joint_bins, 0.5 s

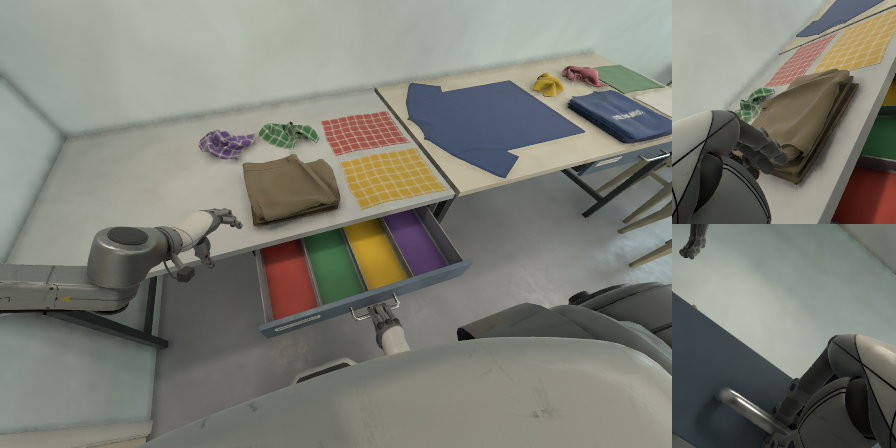R joints -12 35 -69 78 -110 -84 142, 302 -193 714, 88 -1 -47, 47 -1 88, 0, tips 16 38 134, 24 51 134, 6 49 133, -11 53 131. L joints 77 68 -119 130 -12 -39 104, 512 148 932, 14 -10 -98, -80 58 -17, 97, tips 9 5 133, 25 -107 135, 6 -107 135, -12 -108 131. Torso joints 780. Base. Head -17 54. Camera 124 -22 1469, 55 -17 -82, -30 -96 0

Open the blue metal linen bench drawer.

124 129 126 128 126 124 129 0 128 128 128 128 128 128 128 128 128 128 128 128 128 128 128 128 128 128 128 237 128 128 128 128 128 128 128 128 128 128 128 128 128 128 128 128 128 128
